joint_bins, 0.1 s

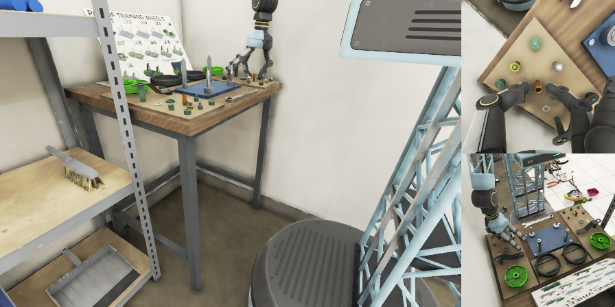R joints 48 44 9 107 -6 29 -74, 555 -411 846, 4 3 -100, 79 62 5, 28, tips 0 -27 175, 30 125 157, 0 24 178, -30 124 157. Torso joints 530. Base. Camera 146 586 1012, 40 -78 -49, -88 -48 3

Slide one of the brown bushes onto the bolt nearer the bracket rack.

128 128 128 128 128 128 128 33 128 128 128 128 128 128 128 127 128 128 128 128 128 128 128 128
